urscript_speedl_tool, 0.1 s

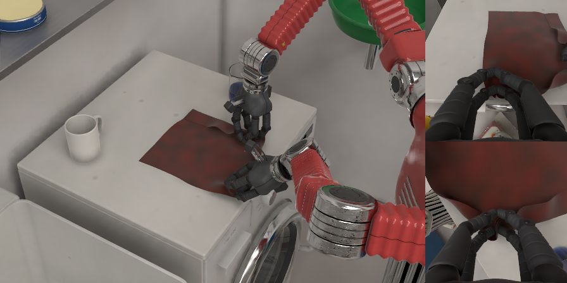R 104 1097 1239, -5 100 -5, -64 0 77, 0, tips 19 -4 148, 18 8 149, -18 9 148, -18 -8 148. L 65 1097 1061, -60 71 37, 52 0 86, 0, tips 18 2 147, 18 -6 149, -18 -2 145, -18 7 147. Camera 1973, 1 67 74, 100 -1 0

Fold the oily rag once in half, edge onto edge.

speedl(in_tool([0.010, -0.020, -0.008, -0.01, 0.00, 0.17]), a=5) # right
rq_move(254) # right
set_thumb([0.000, 0.069, -0.040]) # right
set_index([0.000, -0.093, -0.054]) # right
set_middle([0.000, -0.109, -0.059]) # right
set_ring([0.000, 0.097, -0.059]) # right
speedl(in_tool([0.023, 0.006, -0.023, 0.00, -0.10, 0.00]), a=5) # left
rq_move(255) # left
set_thumb([0.000, 0.000, 0.000]) # left
set_index([0.000, 0.000, 0.000]) # left
set_middle([0.000, 0.000, 0.000]) # left
set_ring([0.000, 0.000, 0.000]) # left
